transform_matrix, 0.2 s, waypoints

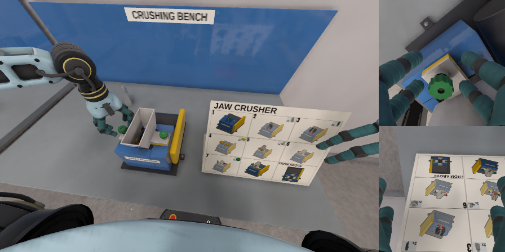R 284 -368 271, 0 0 -100, 0 100 0, 112, tips 19 -66 131, 19 66 131, -19 66 131, -19 -66 131. L 378 278 186, 0 0 -100, 76 -64 0, 39, tips 19 28 131, 19 -28 131, -19 -29 131, -19 28 131. Camera 126 6 541, 60 5 -79, 9 -100 0
right matrix: -1.000 -0.001 -0.002 0.284 -0.001 1.000 -0.001 -0.368 0.002 -0.001 -1.000 0.271; gripper: 0.112; thumb: 0.019 -0.066 0.131; index: 0.019 0.066 0.131; middle: -0.019 0.066 0.131; ring: -0.019 -0.066 0.131
left matrix: 0.644 0.765 0.000 0.378 0.765 -0.644 -0.003 0.278 -0.002 0.002 -1.000 0.186; gripper: 0.039; thumb: 0.019 0.028 0.131; index: 0.019 -0.028 0.131; middle: -0.019 -0.029 0.131; ring: -0.019 0.028 0.131

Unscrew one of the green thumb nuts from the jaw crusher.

right matrix: -1.000 -0.001 -0.002 0.284 -0.001 1.000 -0.002 -0.368 0.002 -0.002 -1.000 0.271
left matrix: 0.686 0.728 0.003 0.378 0.728 -0.686 -0.005 0.278 -0.002 0.006 -1.000 0.186; gripper: 0.038; thumb: 0.019 0.025 0.131; index: 0.019 -0.025 0.131; middle: -0.019 -0.023 0.131; ring: -0.019 0.023 0.131
